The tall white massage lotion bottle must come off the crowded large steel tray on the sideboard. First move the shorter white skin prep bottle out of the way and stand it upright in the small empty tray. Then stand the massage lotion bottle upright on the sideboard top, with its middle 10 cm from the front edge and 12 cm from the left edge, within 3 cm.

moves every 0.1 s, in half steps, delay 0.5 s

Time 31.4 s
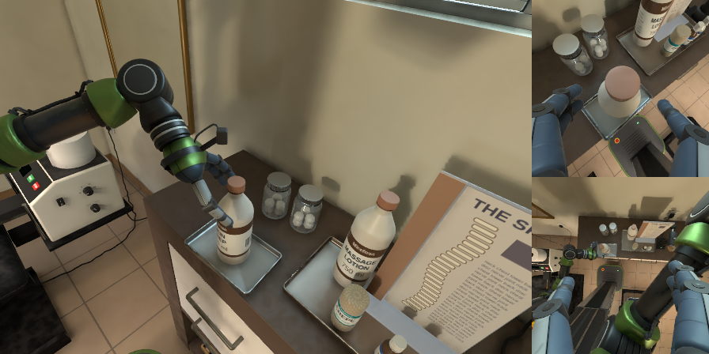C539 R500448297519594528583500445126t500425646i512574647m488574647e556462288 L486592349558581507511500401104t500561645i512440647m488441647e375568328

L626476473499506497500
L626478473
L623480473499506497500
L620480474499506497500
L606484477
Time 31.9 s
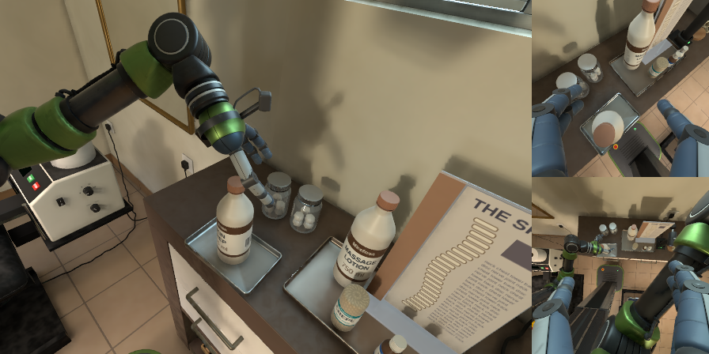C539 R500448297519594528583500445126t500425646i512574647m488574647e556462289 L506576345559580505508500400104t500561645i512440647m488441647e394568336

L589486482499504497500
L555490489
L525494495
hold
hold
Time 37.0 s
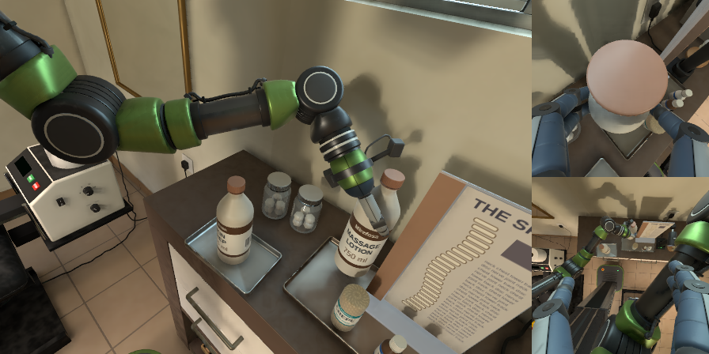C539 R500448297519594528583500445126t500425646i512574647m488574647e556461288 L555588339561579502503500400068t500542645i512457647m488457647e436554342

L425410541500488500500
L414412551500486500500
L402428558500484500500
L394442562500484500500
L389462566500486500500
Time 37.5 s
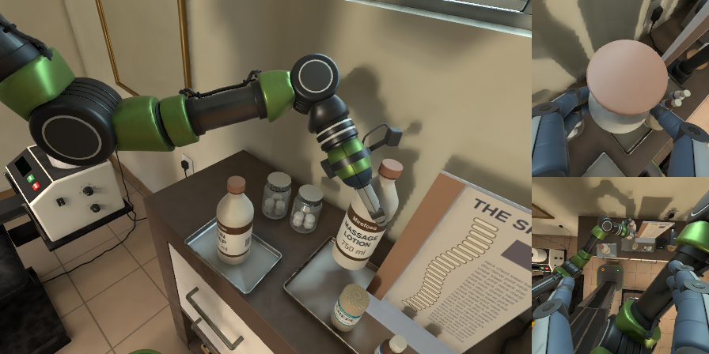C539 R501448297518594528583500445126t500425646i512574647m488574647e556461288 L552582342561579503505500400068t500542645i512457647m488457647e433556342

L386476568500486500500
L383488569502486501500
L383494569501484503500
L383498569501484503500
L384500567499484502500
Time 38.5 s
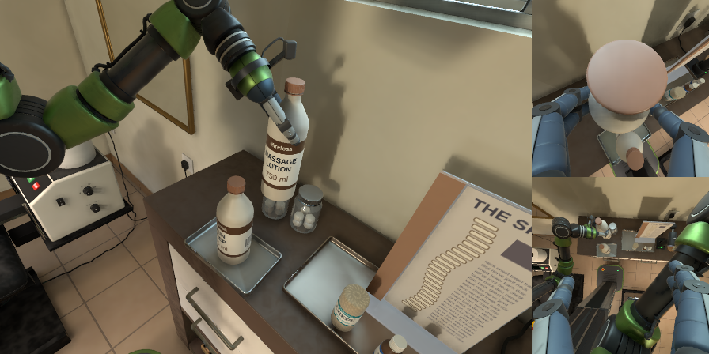C539 R500448297519594528583500445126t500425646i512574647m488574647e556461288 L510563368559579516526500404068t500542645i512457647m488457647e407566344

L398576524499484502500
L412594514499486502500
L428606510501490503500
L451602506502494501500
L469590503
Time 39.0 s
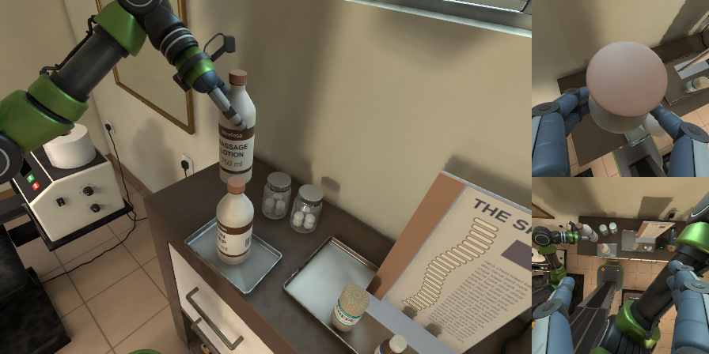C539 R500448297519594528583500445126t500425646i512574647m488574647e556461288 L485568382557579522536500407068t500542645i512457647m488457647e390569337

L483566501
L489544498
L492526497
L495516497
L497508498
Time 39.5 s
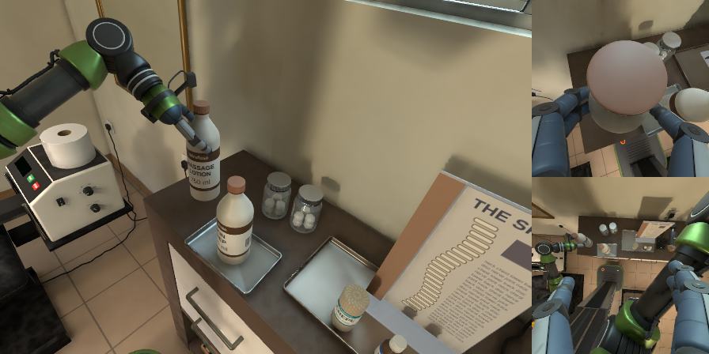C539 R500448297519594528583500445126t500425646i512574647m488574647e556461288 L467589386554580527545500410068t500542645i512457647m488457647e377568322

hold
hold
hold
hold
L497502501t500488499i500510499m500510499
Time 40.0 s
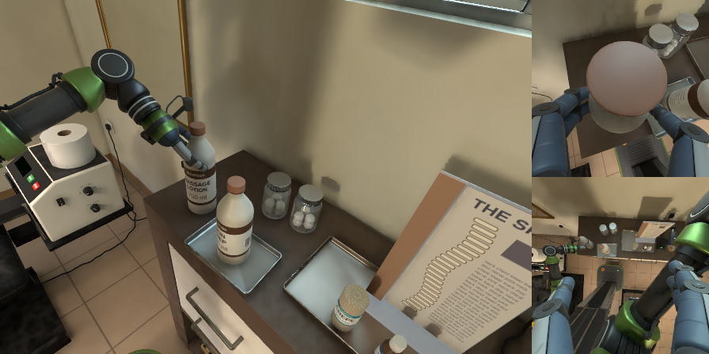C539 R500448297519594528583500445126t500425646i512574647m488574647e556461288 L465600386554580527545500411068t500542645i512457647m488457647e375567319

L496500499t500500501i500500501m500500501
L496498499t500501500i500499500m500498500
L494494498t500502500i500497500m500497500
L487482494t500503500i500496500m500496500
L476464489t500508500i500492500m500493500
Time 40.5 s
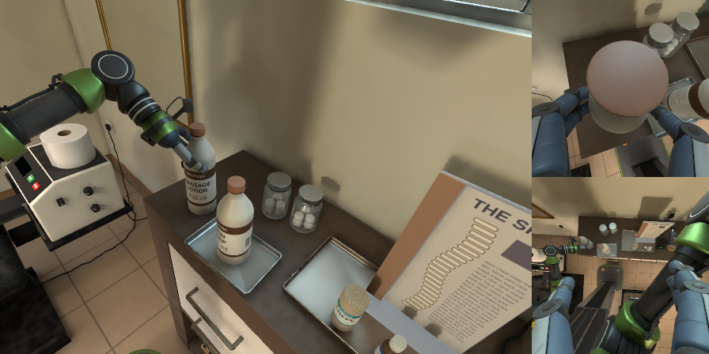C539 R500448297519594528583500445126t500425646i512574647m488574647e556462288 L465600386554580528545501411068t500542645i512457647m488457646e375567319

L464440481t500517500i500485500m500485500
L457420479t500514500i500488500m500488500
L458404477
L463394480
L472398484
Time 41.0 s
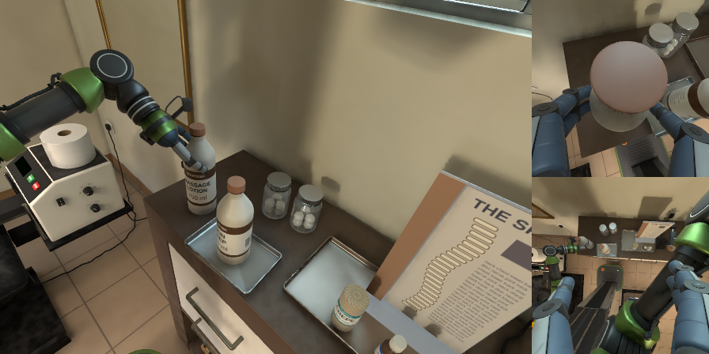C539 R500448297519594528583500445126t500425646i512574647m488574647e556462288 L465599386554580527545500411074t500545645i512454647m488454647e374567318

L481412492
L491444496
L496472499
hold
hold
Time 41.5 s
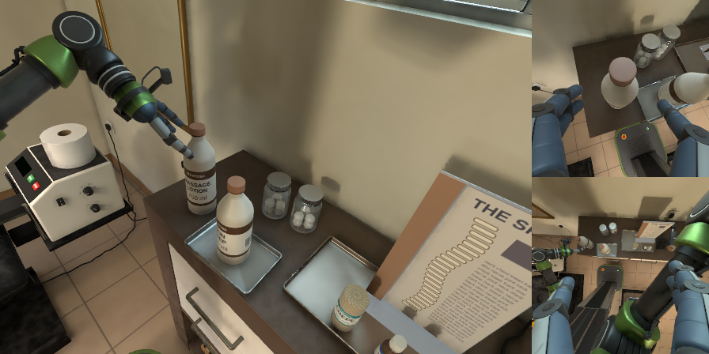C539 R500448297519594528583500445126t500425646i512574647m488574647e556462288 L457582382554580528545500411103t500561645i512440647m488441647e373566314

hold
hold
hold
hold
hold
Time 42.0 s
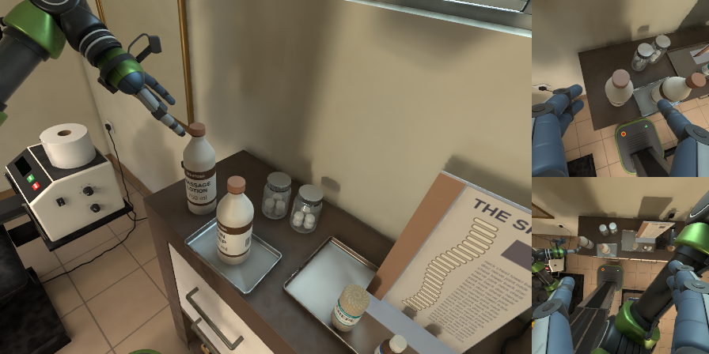C539 R500448297519594528583500445126t500425646i512574647m488574647e556462288 L455570381554580527545500411103t500561645i512440647m488441647e376567317

hold
hold
hold
hold
hold
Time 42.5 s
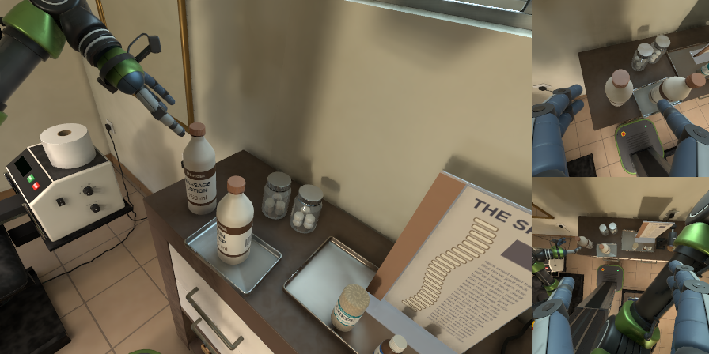C539 R500448297519594528583500445126t500425646i512574647m488574647e556462288 L454570381554580527545500411103t500561645i512440647m488441647e376567317

hold
hold
hold
hold
hold
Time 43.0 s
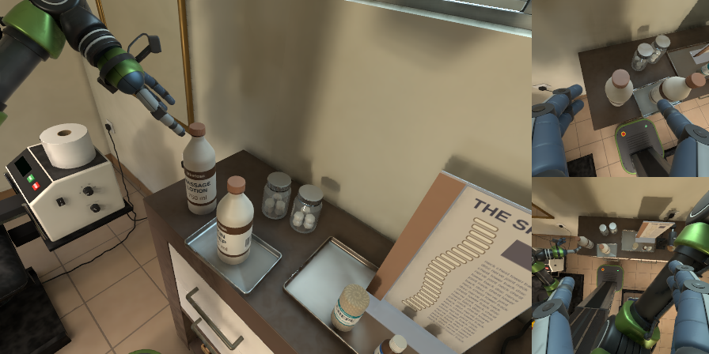C539 R500448297519594528583500445126t500425646i512574647m488574647e556462288 L454570381554580527545500411103t500561645i512440647m488441647e376567317

hold
hold
hold
hold
hold
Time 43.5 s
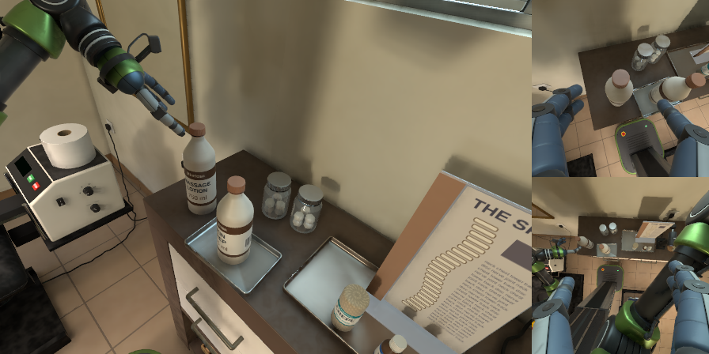C539 R500448297519594528583500445126t500425646i512574647m488574647e556462288 L454570381554580527545500411103t500561645i512440647m488441647e376567317

done
